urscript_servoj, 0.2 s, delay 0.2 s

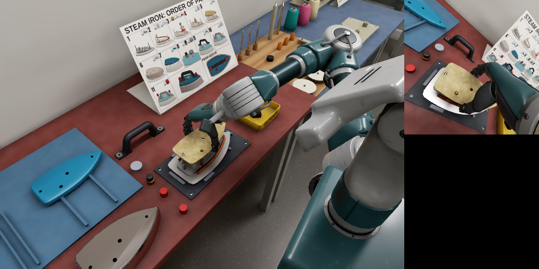R joints 114 65 -102 140 -113 83 -95, 428 -162 91, 0 1 -100, 99 -14 0, 80, tips 15 -1 125, 24 95 126, 6 94 125, -10 43 56, -22 42 51. Torso joints 549. Base. Camera 113 308 707, 38 -57 -72, -83 -56 0
servoj([1.9878, 1.1269, -1.7877, 2.4358, -1.9783, 1.4518, -1.6620])
rq_move(42)
set_thumb([0.015, -0.001, 0.125])
set_index([0.024, 0.095, 0.126])
set_middle([0.006, 0.094, 0.125])
set_ring([-0.010, 0.043, 0.056])
set_little([-0.022, 0.042, 0.051])
set_torso([0.549])
set_base([0.000, 0.000, 0.0000])

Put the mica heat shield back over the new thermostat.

servoj([1.9747, 1.1270, -1.7931, 2.4363, -1.9950, 1.4454, -1.6580])
rq_move(81)
set_thumb([0.015, 0.011, 0.126])
set_index([0.023, 0.090, 0.127])
set_middle([0.006, 0.086, 0.125])
set_ring([-0.010, 0.043, 0.055])
